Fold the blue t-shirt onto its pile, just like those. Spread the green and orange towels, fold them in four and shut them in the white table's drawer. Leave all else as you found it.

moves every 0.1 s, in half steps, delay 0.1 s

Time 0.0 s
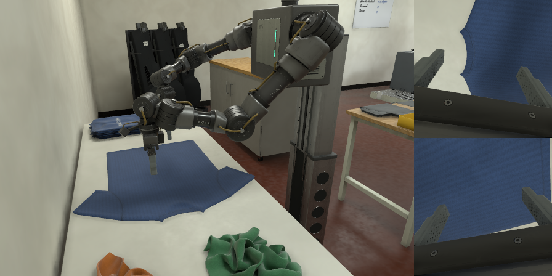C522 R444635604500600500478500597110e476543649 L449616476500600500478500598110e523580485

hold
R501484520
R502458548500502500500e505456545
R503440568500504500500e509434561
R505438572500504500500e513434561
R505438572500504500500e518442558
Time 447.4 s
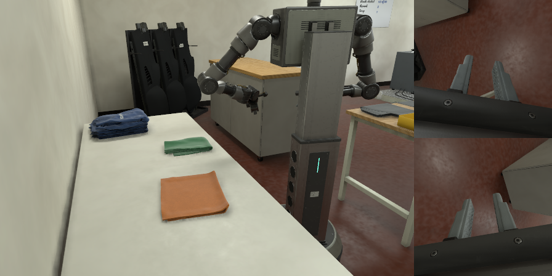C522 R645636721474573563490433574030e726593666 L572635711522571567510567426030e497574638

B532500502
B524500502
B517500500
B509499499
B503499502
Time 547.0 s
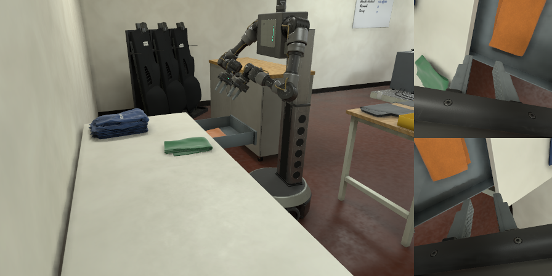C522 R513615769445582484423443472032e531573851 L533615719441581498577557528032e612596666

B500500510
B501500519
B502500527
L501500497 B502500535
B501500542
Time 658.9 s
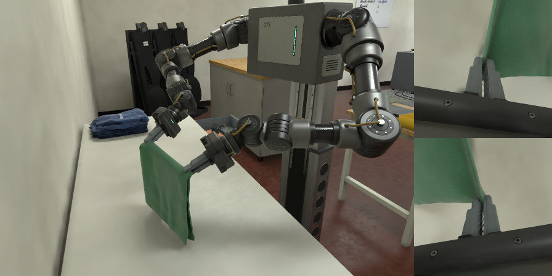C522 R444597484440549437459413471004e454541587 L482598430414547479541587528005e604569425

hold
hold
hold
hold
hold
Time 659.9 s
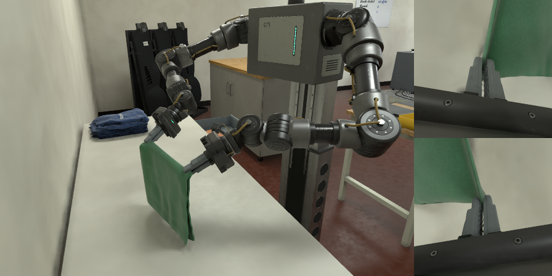C522 R444597484440549437459413471004e454541587 L482598430414547479541587528005e604569425

hold
hold
hold
hold
hold
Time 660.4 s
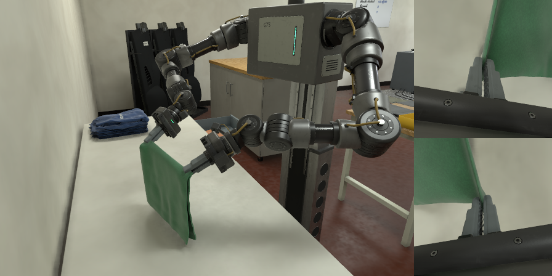C522 R444597484440549437459413471004e454541587 L482598430414547479541587528005e604569425

hold
hold
hold
hold
hold
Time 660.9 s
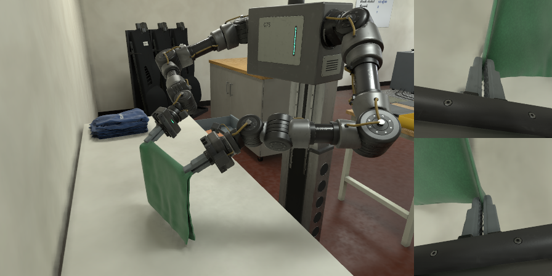C522 R444597484440549437459413471004e454541587 L482598430414547479541587528005e604569425

hold
hold
R498502523500506500500 L494502510500502500500
R500502540500510500500 L483502524500508500500
R500502549500512500500e495494521 L478502531500510500500
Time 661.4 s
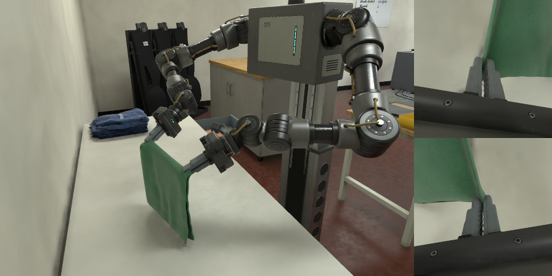C522 R444598486439550439458414472004e454542588 L480598432414547481542587527005e604569425

R500500549500512500500e493488517 L477502530499510498500
R501500547498512501500e494488514 L477502530501510497500
R502502544498512501500e495490512 L480502531502510499500
R502502544500512500500e494486510 L480502531500510500500
R500502545500512500500e493482504 L481502532500510500500
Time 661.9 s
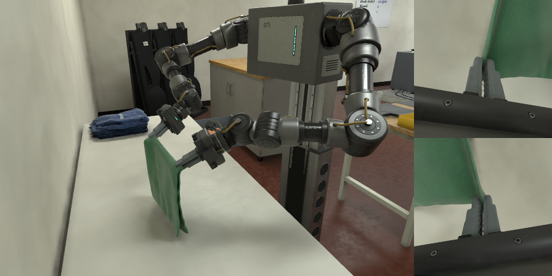C522 R445598498433549445455413477004e452540593 L474598440413548490545587522005e598569426

R501502547500514500500 L478500531500510500500
R501502547498512501500 L478500531499510498500
R502500544498512501500 L478500531499510498500
R503500541500512500500 L480502531500510500500
R507502544500514500500 L480504531500510500500
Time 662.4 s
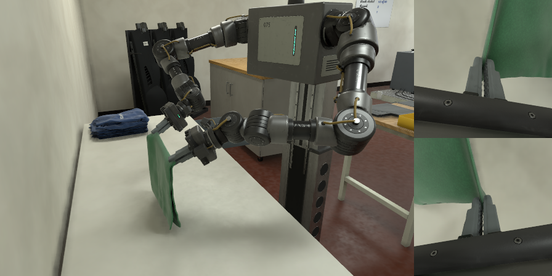C522 R445598510427549452453413482004e450532591 L468598449412548498547587517005e591569428

R505502545500514500500 L481504532500510500500
R503500546500512500500 L480504531499510498500
R502502548500512500500e495474498 L478504531501510497500
R503498546500512500500e495480503 L477502530500510500500
R505502545500512500500e498494510 L481502528500510500500
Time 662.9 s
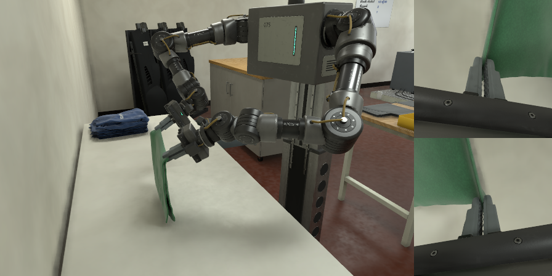C522 R446599521423549459452413488004e449523586 L462599457413548508549587512005e585569431

R505502531500510500500e498500505 L488502515
hold
L502502495
hold
R501500502500500500500
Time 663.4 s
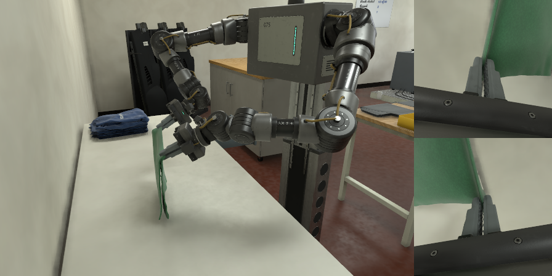C522 R446599526421549463451413490004e448522588 L460599461413548511549587509005e582569432

hold
hold
hold
hold
hold
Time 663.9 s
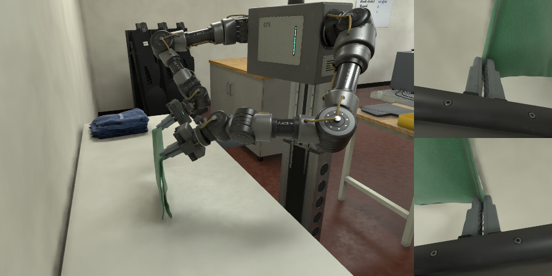C522 R446599526421549463451413490004e448522587 L460599461413548511549587509005e582569432

hold
hold
hold
hold
hold
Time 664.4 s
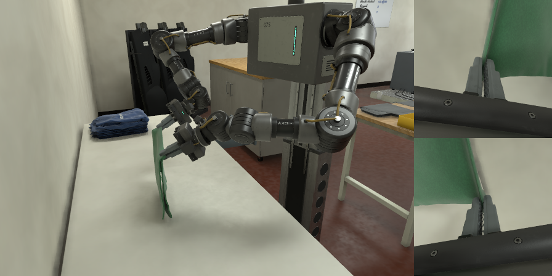C522 R446599526421549463451413490004e448522587 L460599461413548511549587509005e582569432

hold
hold
hold
hold
hold
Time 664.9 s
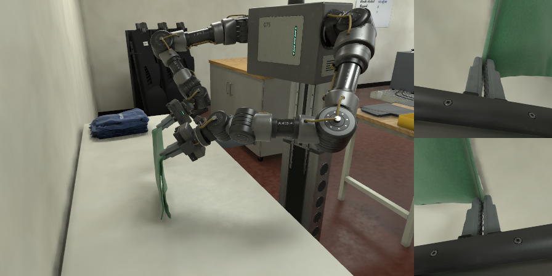C522 R446599526421549463451413490004e448522587 L460599461413548511549587509005e582569432

hold
hold
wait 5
R519520506500500496500e505518502 L519518497500498496500
R537538510501500493500e508536503 L537536501501498493500
R546544510503502492500e507546501 L545546504503498492500
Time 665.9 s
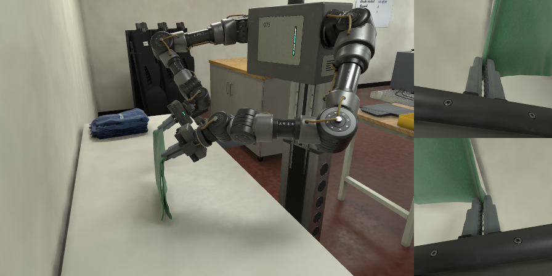C522 R449602526422550463450414490004e449523587 L462601461414549512551586509005e582569432

R546542510503502492500e509548504 L544546502503496492500
R546544510502500490500e513550507 L544546502502498490500
R546546510502500490500e513550507 L543548505502498490500
R544546511503500492500e514554511 L542546503500498491500
R544546511503500492500e518556509 L546548506500498491500
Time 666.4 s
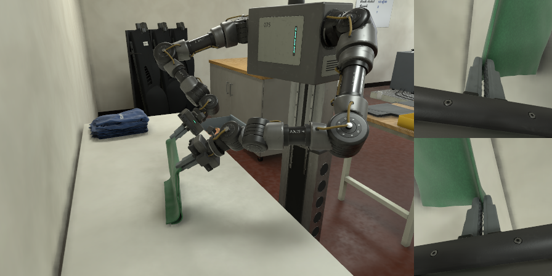C522 R460613528426556464444418489004e451535587 L473612464418555513556582511005e590573432

R544546511502500490500e518552509 L546546506502498490500
R544548511502502490500e519548502 L547546505502496490500
R543546509502502490500e519540493 L545544504503496492500
R543546509503500492500e518536491 L545546504503498492500
R543546509503500492500e519534488 L545546504502498490500
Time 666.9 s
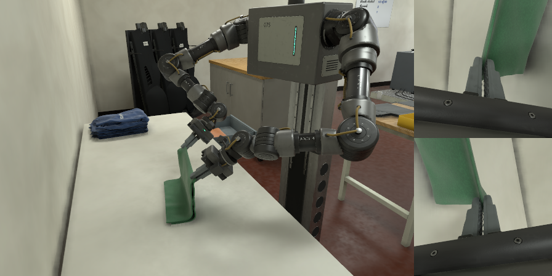C522 R471624531430562465438423488004e456546587 L485624466422561513562577512005e598576433

R543546509502500490500e520534490 L546548506502498490500
R545540509503500492500e520534490 L541542506501498493500
R543534509502500495500e521534492 L539538507500498496500
R540532509502500495500e522536495 L538532503500498496500
R540530509502500495500e522534495 L540534504
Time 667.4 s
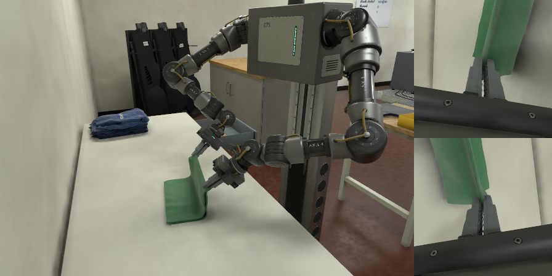C522 R482634533433566465434426487004e461555583 L495634468425565513566574513005e605579434

R542532508502500495500 L539532505500498496500
R539532507502500495500 L540536504502498495500
R539532507 L539534502502498495500
R540532509502500495500 L540534504
R540534509 L540532504500498496500
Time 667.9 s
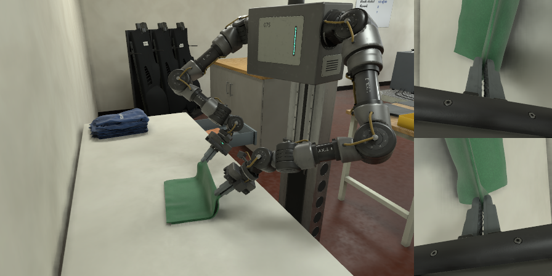C522 R492642534435568466432428486004e467562579 L505642470428568514569571514005e612581435

R540534509502500495500 L543534505
R540532509 L540532504500500496500
R540530509502500495500 L539534505502500495500
R539532510502500495500 L537532506502498495500
R537534510502500495500 L539532507
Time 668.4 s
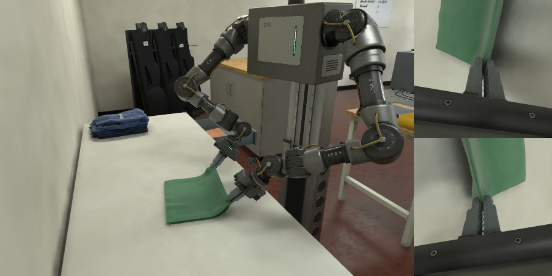C522 R501650536438570466430431486004e473569576 L515650472430570515571569514005e619582437

R539532510502500495500 L539530505500498496500
R539528510502500495500 L538530503
R526518507 L524520499501498497500
R513508503 L513510498
hold
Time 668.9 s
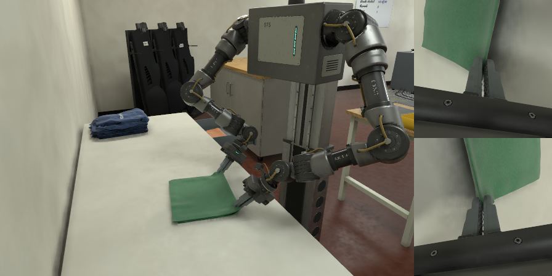C522 R509657538439572466428432485004e480574573 L522656473431571515573567514005e624583439

hold
hold
R502502504499500498514 L503502496499498498504
R504502503499500498505
R503500501502500499512 L503502496500498500511
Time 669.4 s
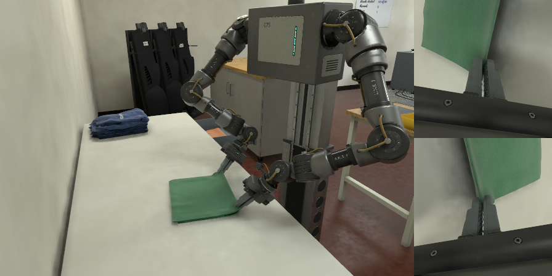C522 R509657538440572466428433486004e480574573 L523656474432571515573567514005e625583439

L502502499
hold
hold
R500500500499500498508 L501500502500500500508
L500500500
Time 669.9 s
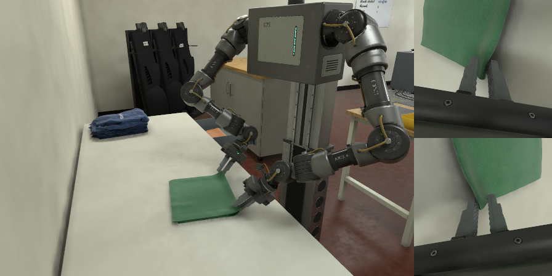C522 R509657538440573467427433485023e480575574 L523657473431571514573567515023e625583439

R502498499500500500500 L502500499
R510496502 L510498502
R518496504 L518494504
R523494506 L522492504
R525494505e515516508 L522492504e515490490
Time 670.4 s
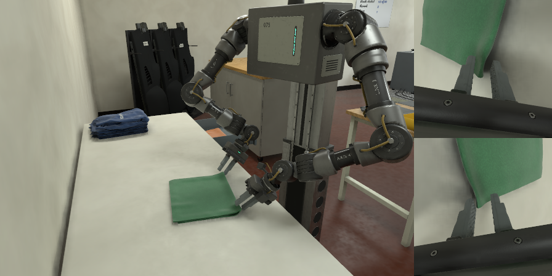C522 R512656539440573467427433485024e480575574 L525656474431571514573567515024e627583438

R524494503 L524494503
R522492504 L521492505
R515476503 L516478505
R510460502 L510462502
R504452500 L504452500
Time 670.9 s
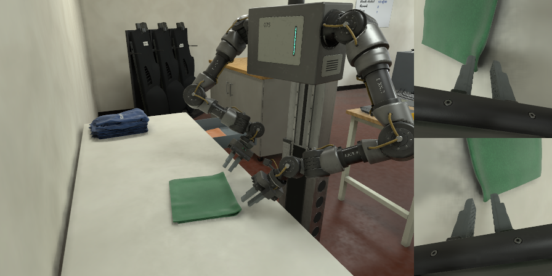C522 R517652540440573467427433485024e483578576 L530652475431571514573567515024e631580436

R503452501 L501452502
R503452501 L501452502
R504454500 L504456503
R503472501 L503472501
hold
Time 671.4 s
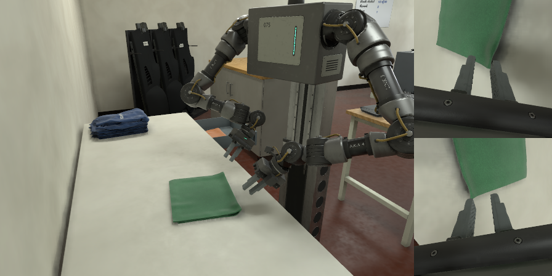C522 R518640540440573467427433485024e480577580 L531640475431571514573567515024e633576432

hold
hold
hold
R486502487506490499505 L495500507504488495505
R473502473512478496510 L488500513509476491510
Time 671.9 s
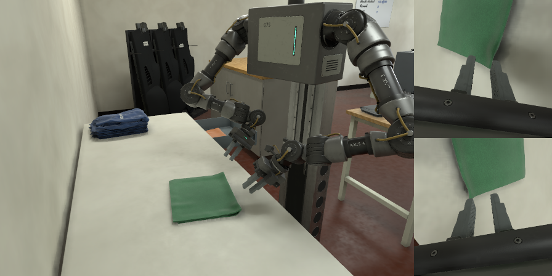C522 R518639540440573467427433484024e480577580 L531640475432572514573567515024e633575432

R465502466516474496500 L486500516512472489500
R465504466516474496505 L486500516513470491505
R466504468515474495500 L489500517513470491500
R468500467515472495505 L491500518512472489505
R470498468516472496500 L489500517511472490500
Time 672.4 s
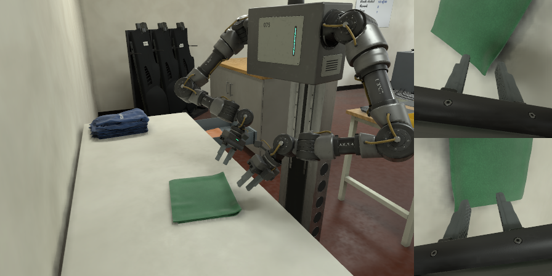C522 R509640531451580465431440459044e474573587 L528640479436576505571557542044e629581437

R470498468516474496506 L487500518512470492506
R470498468515474495500 L487500518513470491500
R470498468513472495505 L489500517512472489505
R470496468513474498500 L488500515511472490500
R469496466513474498505 L488500515512472492505e473520532
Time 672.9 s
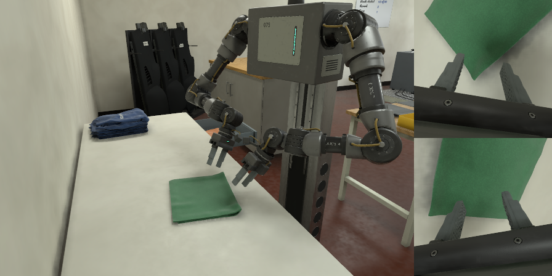C522 R502640523462586466441450437055e485584608 L525640483441581499562546563055e624587445

R468498467514474497500e636568502 L489502514513472491500e476522537
R467498470516474496505e633558470 L489502517512472489505
R468498473516476496500e609538440 L489502517512472489500
R467498470514476497505e575520422 L488500520511472490505
R467500470516474496500e551510416 L487502518511472490500
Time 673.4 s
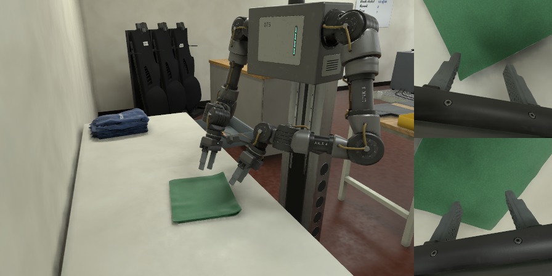C522 R493640515474592471459463417070e518600605 L521640488450587494545532583070e618594456

R468500467517474498505e532500414 L485502519513470491505
R470498468516474496500e512494418 L487500518513470491500
R469500471516474496505e497488423 L489500519512470489505
R469500471516474496500 L489498519511472490500
R467500470516474496506 L489500522511472490505
